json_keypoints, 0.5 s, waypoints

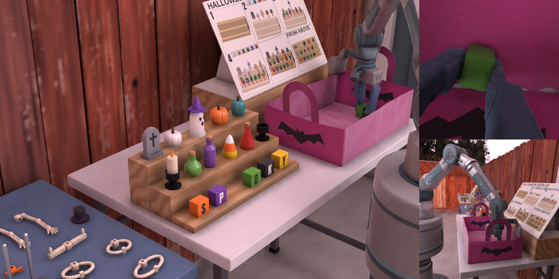R 433 -468 28, 0 0 -100, 94 -33 0, 28. Base. Camera -345 1408 861, 54 -72 -43, -80 -60 -1
{"arm": {"points": [433.6, -467.5, 148.1, 410.5, -459.8, 28.1, 456.3, -475.7, 28.0]}, "base": [0.0, 0.0, 0.000]}

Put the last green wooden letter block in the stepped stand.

{"arm": {"points": [434.6, -460.6, 288.6, 417.7, -454.6, 168.6, 451.7, -465.1, 168.6]}, "base": [-0.1, 0.0, 0.000]}
